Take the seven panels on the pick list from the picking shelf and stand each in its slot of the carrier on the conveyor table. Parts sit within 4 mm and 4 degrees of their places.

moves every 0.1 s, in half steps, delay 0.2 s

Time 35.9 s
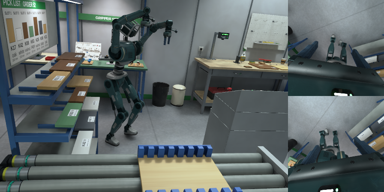C522 R509548746500600501454500411110e443529745 L573571811500600500456500410110e537536873

B552501478
B549501479
B545501480
B542501481
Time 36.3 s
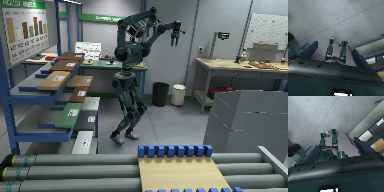C522 R523548733500600501449500414110e457529736 L590571794500600500450500413110e558536858

B540501483
B536501485
B533501486
B529501487
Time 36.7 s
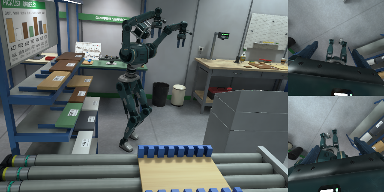C522 R532548723500600501445500417110e467529729 L603571780500600500446500416110e574536846

B526501488
B522501490
B519500491
B515500493
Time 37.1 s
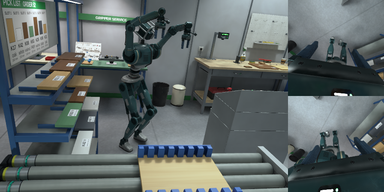C522 R538548715500600501442500419110e473529724 L611571770500600500443500418110e585536837

B512500495
B508501497
B505501498
hold
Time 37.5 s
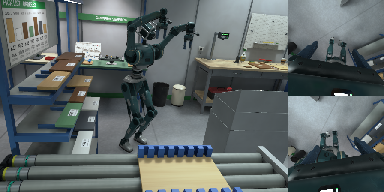C522 R541548712500600501440500420110e476529722 L614571765500600500441500419110e589536833

B502501496
B505503491
B508505486
B511507481
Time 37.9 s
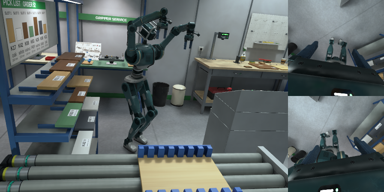C522 R541548711500600501439500420110e476529722 L615571764500600500440500420110e591536831

B514508476
B517510471
B520512466
B523513462
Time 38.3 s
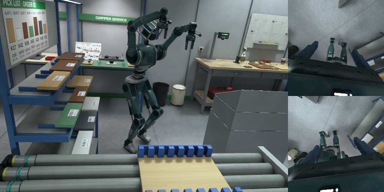C522 R541548708500600501434500425110e477529723 L618571756500600500435500424110e599536825

B526515457
B527516453
B530517449
B533518445
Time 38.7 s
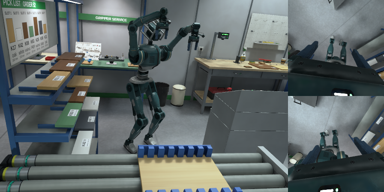C522 R540548703500600501426500433110e479529725 L623571740500600500426500432110e612536811

B536520440
B537521436
B539522434
B541523430
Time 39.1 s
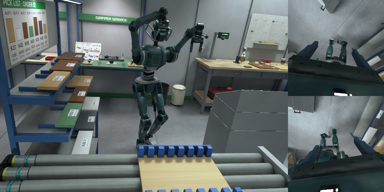C522 R538548695500600501415500447110e481529728 L626571718500600500416500446110e627536790

B544524426
B546525423
B547525422
B548525420
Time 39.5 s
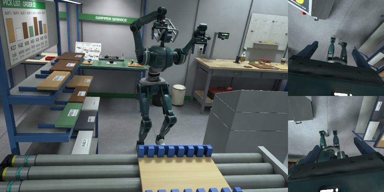C522 R534548687500600501406501466110e485529731 L625571691500600500406500465110e641536761

B550526416
B551527414
B552528412
B553528411
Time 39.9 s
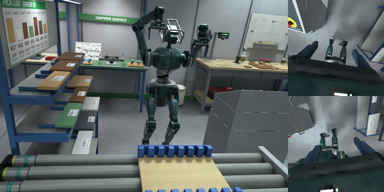C522 R527548679500600501401501489110e490529733 L616571661500600500401500488110e648536725

B554529410
B554529410
B554528410
B555528409
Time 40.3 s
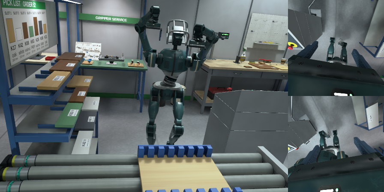C522 R518548672501600500401501515110e496529734 L599571632500600500401500514110e647536686

B555529409
B554529409
B553528410
B553528412
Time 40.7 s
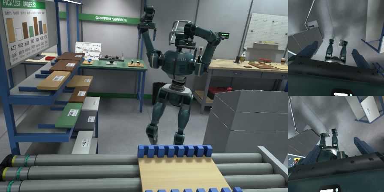C522 R506548667501600500409501541110e502529733 L575571608500600500408500539110e635536647

B553528412
B551527414
B551527415
B549526418
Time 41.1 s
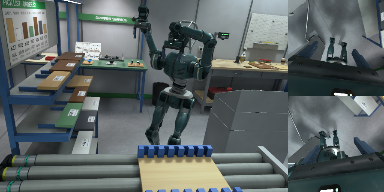C522 R495548666501600500422500562110e507529731 L546571591500600500421500561110e614536614

B548526419
B547525421
B545525425
B543524428
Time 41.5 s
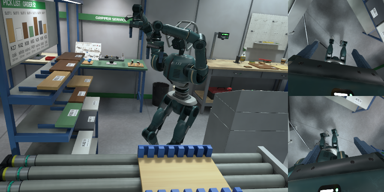C522 R484548668501600500439501579110e511529728 L516571583500600500438500578110e588536589

B540522431
B538521435
B536520438
B535520441
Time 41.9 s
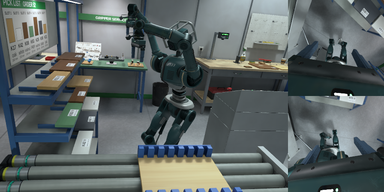C522 R476548671501600500456501590110e514529725 L490571582500600500454500589110e561536574

B532518446
B529517451
B526515455
B524514459
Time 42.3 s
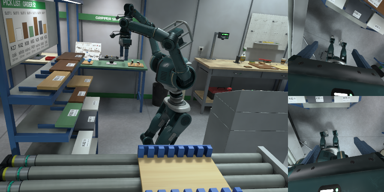C522 R469548675501600500470500596110e516529722 L469571584500600500469500595110e538536565

B522513463
B519512468
B516510473
B512507478
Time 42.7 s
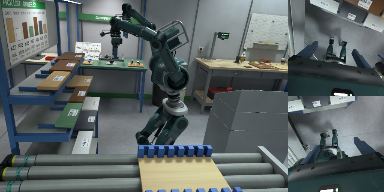C522 R465548678501600500481500598110e517529719 L455571588500600500480500598110e522536561

B510506483
B507504488
B504503493
hold
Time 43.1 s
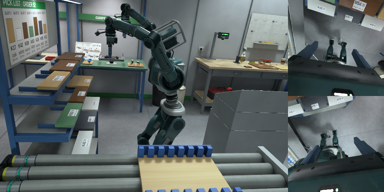C522 R464548680501600500486501599110e517529718 L449571590500600500485500599110e514536560

hold
hold
hold
hold
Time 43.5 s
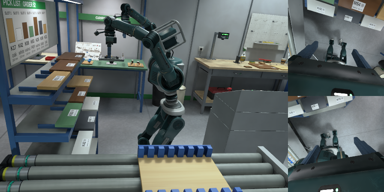C522 R464548680501600500487500599110e517529718 L449571591500600500486500599110e514536560

hold
hold
R496504501498504499460 L500504498502496500460
R492510500495508495460 L499510494504490499460e494508485
R486518493490512492460e477514514 L498520492503484497460e490514476
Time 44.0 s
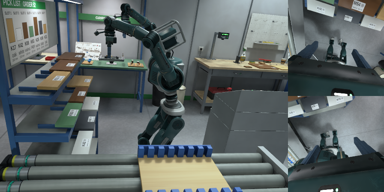C522 R464548680501600499488501599110e517529718 L449571590500600501485499599106e514536559

R482526486485514489460e464522523 L496530493505478497460
R477534481480518486460e455530529 L494538493507472496460
R472540478475522483460e450538532 L495544489509466496460e495516468
R470542476474524484460e447544535 L495546489511464495460e493524461
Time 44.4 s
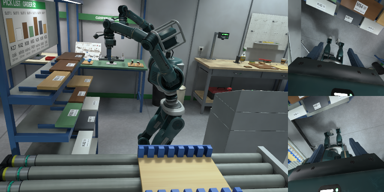C522 R460553678508599489498511599073e510533722 L448577589502600505470496595070e512539555

R467542475474524484466e449548537 L493548487511462495500e493524463
R468538477474524484500e456546533 L493548489509462496500e493526463
R468536479474524484500 L493548489509462496500e496524464
R466534479474526484500 L493548489509464496500e498526464
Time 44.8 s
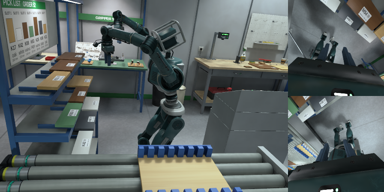C522 R454562673516594469518528594037e500542729 L447587587503599512445491583034e511543547

R466532479474526484500 L493546489509464496500e498528464
R467528483474524484500 L493544489509464496500e500526465
R470526485475524483500 L493544489509462496500e503522469
R470522486475524481500 L493546489509462496500e502528467
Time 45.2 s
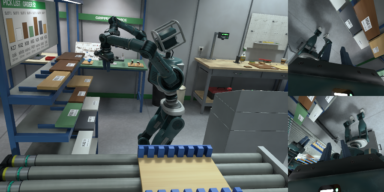C522 R447568668519584449538541583030e496548733 L445597584502598520425488565030e510549540

R471518488475524481500 L493544489511464495500e502530467
R469516491477526481500 L493542489511464495500e505526470
R471514492477526481500e485540524 L493542489511464495500
R473510492477526479500e485542524 L496542491511462495500e503528470
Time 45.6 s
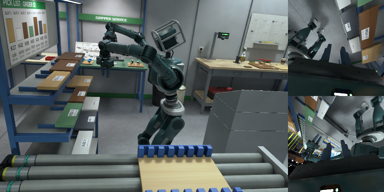C522 R441572666519571432558548566030e494554737 L444606582499596527410487542030e511554533

R472508494477524479500 L494540491511462493500e503532469
R474504496478524478500 L493538489511464493500e504526474
R475504498478524478500 L493538489513464493500
R475502498478524478500 L494536491513464495500e508530473
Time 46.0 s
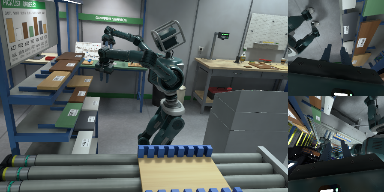C522 R435574665516556419575546547030e492561741 L443614580495594533402489516030e512560528

R475502498478524478500 L496534491515466492500e508534471
R475500500478526478500 L495532489515466492500
R476498502478526476500 L496530491515466492500
R476500504480524476500 L494530493515466492500
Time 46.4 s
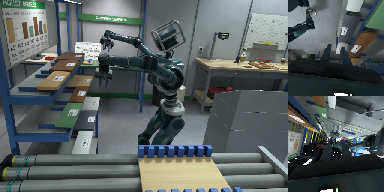C522 R430575664508541409589539525030e492566745 L441622578490591541401494489030e513566522

R476500504480524478500 L494530491517466492500
R476498502480524478500 L496528491519466492500e512536474
R476498504480524476500 L496526491519466492500
R476498504480524476500 L496526491517468492500
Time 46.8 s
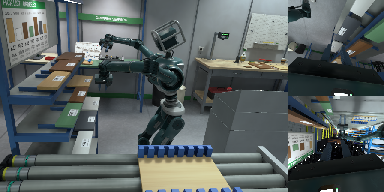C522 R425574665497527404597525504030e494570749 L440628576484586548406502465030e516571518

R477498506480524476500 L496526491517468492500
R477498507480524476500 L496524493519466492500
R477498507480524476500 L496524493520466491500
R477500507480524478500e515508513 L496524491519468492500e518532479
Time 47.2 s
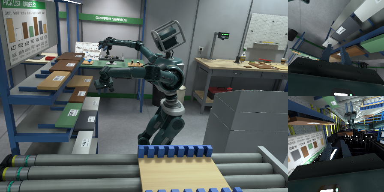C522 R420574666484514402599507485030e496573752 L439633575477581554418513445030e519576514

R478500509480524476500 L498524490519468492500
R480498509480524476500 L498524490520468491500
R480500509480524476500 L496522491520468491500
R478502511480524476500 L497522488520468491500
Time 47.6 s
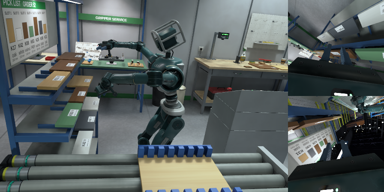C522 R415574667469505405594486469030e498575754 L439638573468575559434527430030e523581511

R478502511482524475500 L497524488520468491500
R480502511482524475500 L497524488520468491500e523530484
R482502510482524475500 L497522488519470493500e520526487
R480506513481524474500 L499524486519468493500
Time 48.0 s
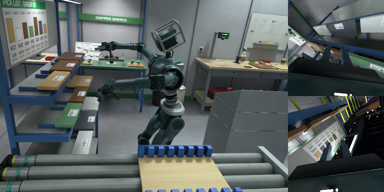C522 R411574670453499411583465457030e501577756 L438643571459568561454542422030e526586508

R481508515482524475500 L499524488520468491500
R483510514482524475500 L501526485520468491500
R482510512482522475500 L501526485520468491500e519522492
R483510514481522474500 L502528483520468491500e520520491
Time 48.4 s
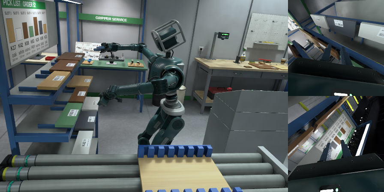C522 R407576672439498421567445450030e502578758 L438648568449562560474555421030e530589506

R485514516481524474500 L502530481519468493500e515514494
R487514515481524474500 L502530483519468493500e513510495
R488520517481524474500 L504532481519468492500e513514495
R488522517483522473500 L503534479519468492500
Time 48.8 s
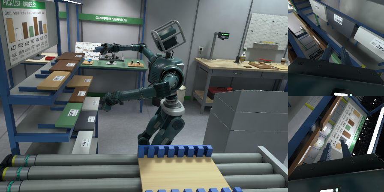C522 R404578675426501433546427449030e503578758 L438654564439557555496567426030e533593505

R488528517483522473500e498506500 L505536478519468492500
R492530516483522473500e499510502 L507538478519468492500
R494538520483522471500 L509540475519468492500
R497542521483520471500 L508542473519468492500
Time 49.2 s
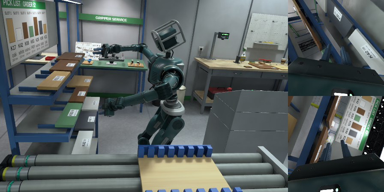C522 R401584679417508445522414454030e503579759 L439662560430554548516576438030e535594504

R499550523485520471500 L510544473519468492500
R502560524487520470500 L510546473519466492500e503522497
R506568525487520470500 L512546473518466490500e507528496
R510576526485520471500e503510503 L512548471518468490500e512534497
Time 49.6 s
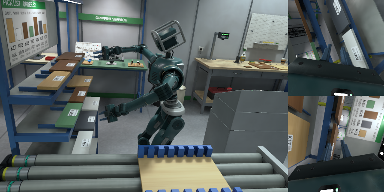C522 R401594684413521456497407462030e504581759 L441670555423552538534583455030e535597504

R517584527484518469500e504530509 L512548471519468492500e513536495
R519592528486518468500 L514550470519468492500e510536500
R523602529486518466500 L516550472516466490500e506530501
R525602527486516468500 L514548470516466490500e502526501
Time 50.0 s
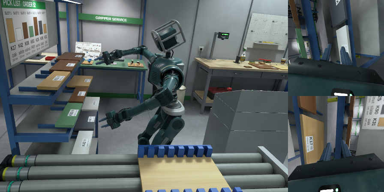C522 R404612689414536465471408475030e505586761 L444681548419553526548584476030e537604504

R527602527486516468500 L516548472517468492500e499522502
R524590523487514472500e508528508 L512542474517472494500
R521572520490514476500e503522503 L510534481513478495500
R514550515494510483500e500510500 L507524486509484496500
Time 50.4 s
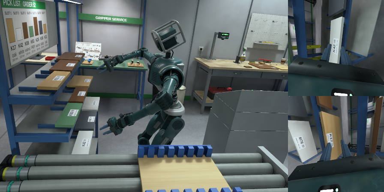C522 R409632695420551470450414488030e507591763 L447690543418556514556583498030e537609504

R508528506496506491500 L506516492505490497500
R505512503 L503508495
hold
hold
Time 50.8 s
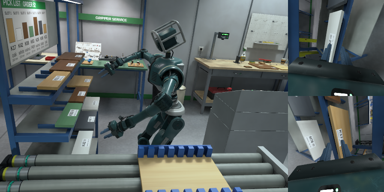C522 R412639697423557472442419494030e507593763 L448694540418557510558581507030e537610505

hold
R496506499 L498506500
R494516499500500502500 L494514499500500502500
R487526499498500509500 L489526496500498508500
R484532500497500515500 L485532495498498517500
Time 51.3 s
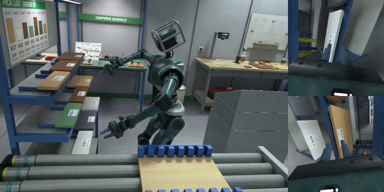C522 R411640697423557472442418494030e506593763 L448695540418557510558581507030e536611505

R479536499497500523500 L481534496497500523500
R477536497497500530500 L479532497497500530500
R475536498496500534500 L474532496496500534500
R473532498496500536500 L473530498495500538500
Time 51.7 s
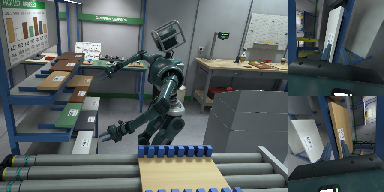C522 R408647697416546471453412495030e504599762 L444701539412546509547588506030e533621508

R470526497497500538500 L470524497495500538500
R470520495495500538500 L472520496496500536500
R472514496494500536500 L472512496496500534500
R472508496495500532500 L473508498497500531500
